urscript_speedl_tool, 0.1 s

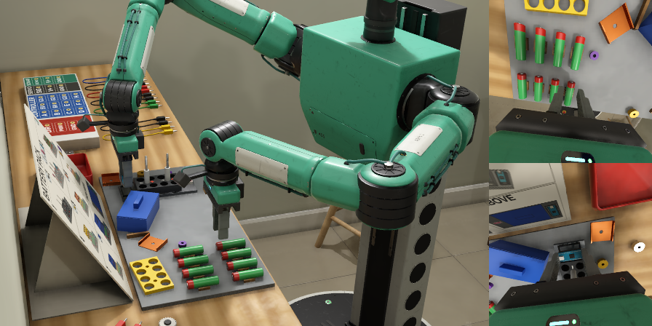R -259 860 1553, 0 100 0, -31 0 95, 43. L -24 853 1324, 0 100 0, -32 0 95, 26. Camera 1767, 1 46 89, 100 -3 0

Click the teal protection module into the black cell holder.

speedl(in_tool([-0.003, 0.003, 0.036, 0.00, 0.00, 0.00]), a=5) # right
rq_move(178) # right
speedl(in_tool([0.000, 0.000, 0.000, 0.00, 0.00, 0.00]), a=5) # left
rq_move(194) # left
